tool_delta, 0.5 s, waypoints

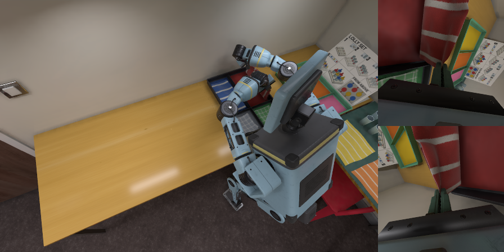R 479 1004 1032, 62 73 27, -67 68 -30, 3. L 571 1005 824, 62 73 28, 67 -68 30, 3. Base. Camera 1943, 4 89 46, 100 -4 0

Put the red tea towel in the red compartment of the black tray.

R500581487484500499499 L501421488515500500497 B500500500
